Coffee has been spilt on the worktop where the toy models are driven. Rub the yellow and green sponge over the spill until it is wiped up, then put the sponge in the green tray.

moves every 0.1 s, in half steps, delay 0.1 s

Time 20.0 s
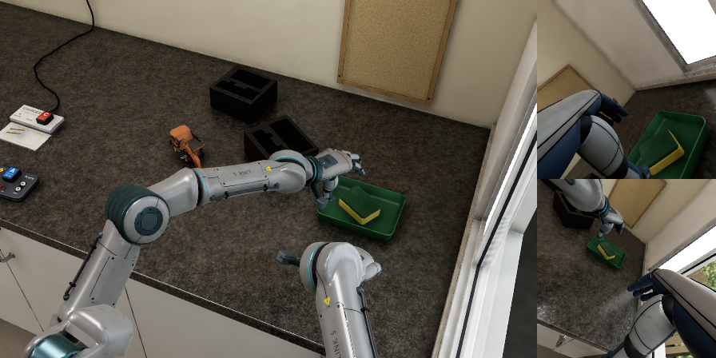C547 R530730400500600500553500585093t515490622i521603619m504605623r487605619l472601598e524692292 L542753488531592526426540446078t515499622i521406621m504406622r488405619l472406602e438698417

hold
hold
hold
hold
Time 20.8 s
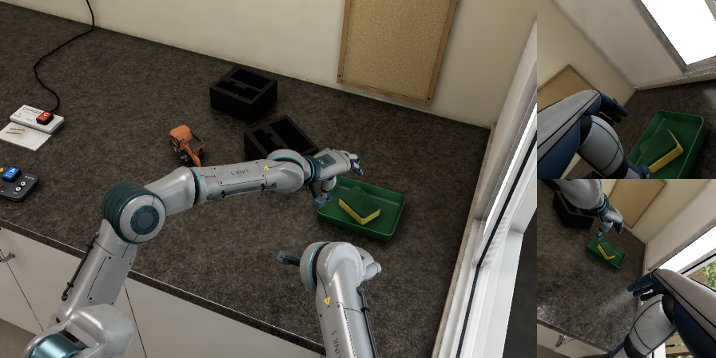C547 R530730400500600500553500585093t515490622i521603619m504605623r487605619l472601598e524691292 L541753487530592526426540446078t515499622i521406621m504406622r488405619l472406602e438697417

hold
hold
hold
hold
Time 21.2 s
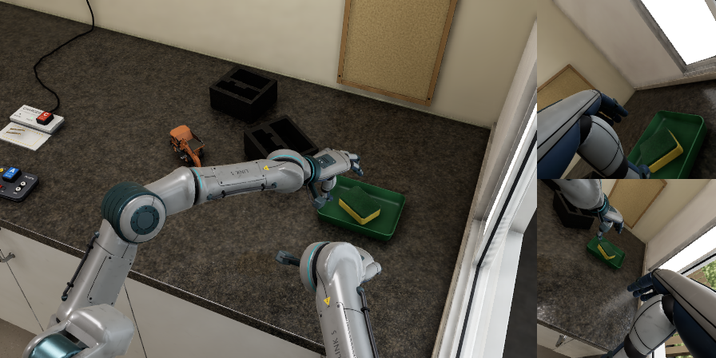C547 R530730400500600500553500585093t515490622i521603619m504605623r487605619l472601598e524691292 L541753487530592526426540446078t515499622i521406621m504406622r488405619l472406602e438697417

hold
hold
hold
hold
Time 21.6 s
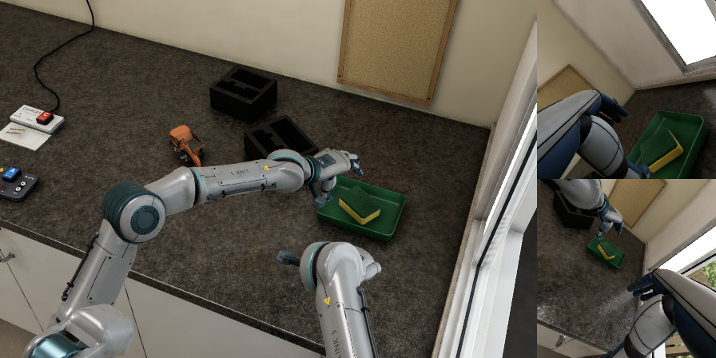C547 R530730400500600500553500585093t515490622i521603619m504605623r487605619l472601598e524691292 L541753487530592526426540446078t515499622i521406621m504406622r488405619l472406602e438697417

done
